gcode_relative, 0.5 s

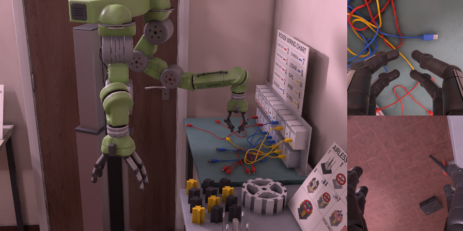R 296 -618 265, 0 0 -100, 100 7 0, 126, tips 18 -74 147, 18 74 147, -18 74 147, -18 -74 147. L 450 245 114, 0 3 -100, -99 -13 0, 18, tips 18 17 146, 18 -17 147, -18 -16 146, -18 16 147. Base. Camera 847 -1629 918, -33 87 -37, 93 36 1

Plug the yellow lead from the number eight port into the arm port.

T2 G91 G1 X-22.4 Y45.6 Z-15.8 A-0.8 B0.0 C20.1 S17.7
